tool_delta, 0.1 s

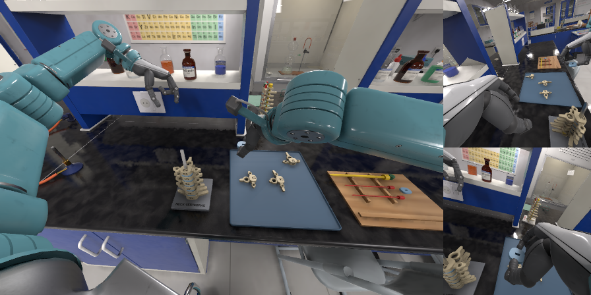R 55 251 302, -41 90 15, 36 0 93, 14, tips 17 27 106, 18 66 108, 6 45 63. L -186 200 488, 24 88 -40, -85 -1 -52, 29, tips 16 -16 125, 16 -77 126, 6 -44 74. Base. Head 23 40. Camera 526, 0 64 77, 100 0 0

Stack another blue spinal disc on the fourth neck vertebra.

R558482528508501485486t500503498i501493497m500500501 L500500500500500500499t500501500i500499500m500500500 B500500500
